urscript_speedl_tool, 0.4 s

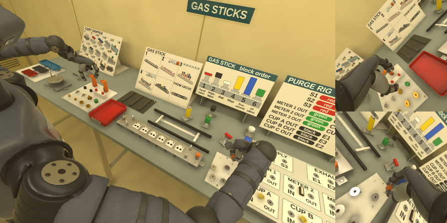R 351 616 412, 0 100 0, 19 0 98, 10, tips 16 35 124, 23 60 125, 6 59 125, -10 41 60, -21 40 55. L -395 486 800, 0 100 0, -71 -1 -71, 43, tips 15 -18 125, 23 -76 126, 6 -75 125, -10 -40 66, -21 -39 59. Base. Camera 1520, 5 66 75, 100 -8 0

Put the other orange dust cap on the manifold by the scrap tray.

speedl(in_tool([0.187, 0.044, -0.046, 0.00, -0.01, -0.06]), a=5) # right
rq_move(255) # right
set_thumb([0.000, 0.000, 0.000]) # right
set_index([0.000, 0.000, 0.000]) # right
set_middle([0.000, 0.000, 0.000]) # right
set_ring([0.000, 0.000, -0.004]) # right
set_little([-0.001, 0.004, -0.006]) # right
speedl(in_tool([0.000, 0.000, 0.000, 0.00, 0.00, 0.00]), a=5) # left
rq_move(142) # left
set_thumb([0.000, 0.000, 0.000]) # left
set_index([0.000, 0.000, 0.000]) # left
set_middle([0.000, 0.000, 0.000]) # left
set_ring([0.000, 0.000, 0.000]) # left
set_little([0.000, 0.000, 0.000]) # left
set_base([0.000, 0.000, 0.000])
